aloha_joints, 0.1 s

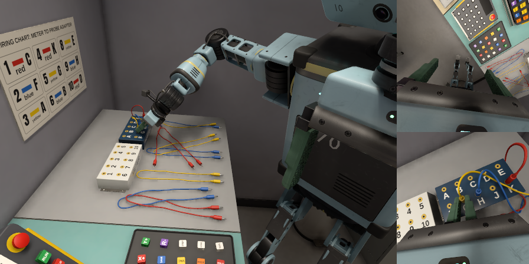R joints 80 103 -98 116 30 -53 97, 328 -647 65, 40 -52 -75, -79 -62 0, 11. L joints 125 21 -76 76 -75 114 -119, 485 117 416, 0 -1 -100, 0 -100 1, 110. Torso joints 487. Base. Camera 696 134 587, -56 -63 -53, -77 63 7
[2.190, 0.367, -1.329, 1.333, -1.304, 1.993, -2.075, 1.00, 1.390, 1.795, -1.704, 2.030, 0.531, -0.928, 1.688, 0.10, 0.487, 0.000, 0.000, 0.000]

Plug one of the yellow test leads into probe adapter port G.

[2.194, 0.360, -1.329, 1.324, -1.305, 1.995, -2.076, 1.00, 1.383, 1.782, -1.712, 2.009, 0.553, -0.909, 1.678, 0.00, 0.487, 0.000, 0.000, 0.000]
